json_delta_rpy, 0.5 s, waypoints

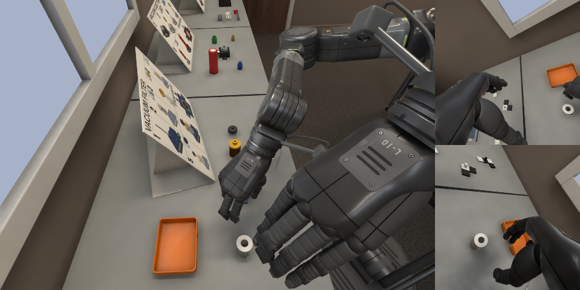R 574 -157 987, 0 0 -100, 94 34 0, 56, tips 15 11 124, 24 82 125, 7 82 125, -10 40 66, -21 39 59. L 583 -15 1201, 0 0 -100, -100 0 0, 96, tips 15 12 123, 21 -106 124, 4 -106 125, -13 -107 122, -28 -104 102. Camera 716 47 1457, -26 -62 -74, -91 42 -3

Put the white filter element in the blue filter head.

{"right": {"position": {"x": 16.5, "y": 46.6, "z": -55.0}, "rotation": {"roll": 0.0, "pitch": -0.2, "yaw": 0.0}, "thumb": {"thumb_x": 0.0, "thumb_y": 1.0, "thumb_z": 0.0}, "index": {"index_x": 0.0, "index_y": -1.0, "index_z": 0.0}, "middle": {"middle_x": 0.0, "middle_y": 0.1, "middle_z": 0.0}, "ring": {"ring_x": -0.1, "ring_y": 0.2, "ring_z": -0.1}, "little": {"little_x": 0.4, "little_y": 0.0, "little_z": 0.1}}, "left": {"position": {"x": 0.1, "y": 0.1, "z": -0.1}}}
